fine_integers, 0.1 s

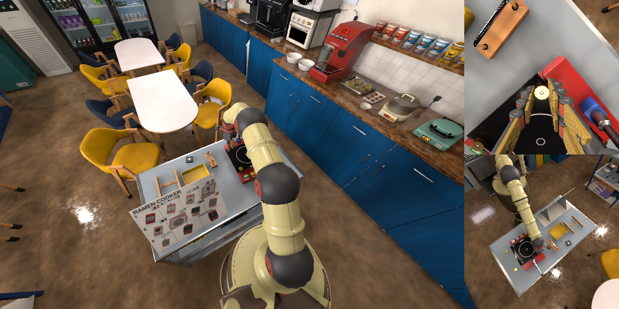R 761 -62 101, 0 0 -100, 82 -58 0, 25. Base. Head -19 53. Camera 53 165 1013, 57 -20 -80, -33 -95 0
76092,-6188,10053,27867,14404,-20,2465,0,0,0,-3318,9230

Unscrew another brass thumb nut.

75968,-6028,10067,23241,21173,-104,1522,0,5,1,-3315,9231
